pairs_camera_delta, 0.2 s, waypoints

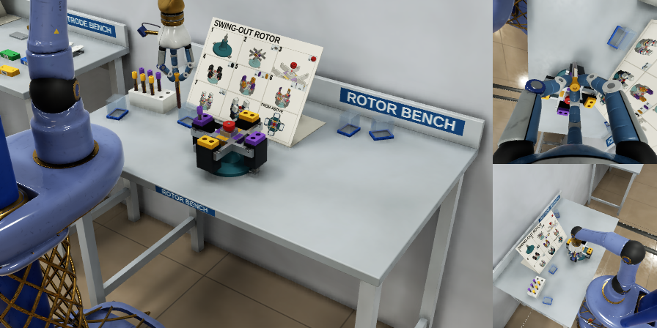R -189 -240 1711, 1 84 55, 75 -37 56, 11, tips 0 -14 146, 12 7 146, -12 7 146. Base. Camera 943, -1 -85 -53

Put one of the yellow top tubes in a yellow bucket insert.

position x=+54 y=+32 z=-81 rotation rx=-0.6 ry=+2.7 rz=+2.3 grip=-11 thumb thumb_x=+0 thumb_y=+7 thumb_z=-4 index index_x=-10 index_y=-6 index_z=-6 middle middle_x=+10 middle_y=-5 middle_z=-6 | base forward=+0 left=+0 turn_left=+0.0
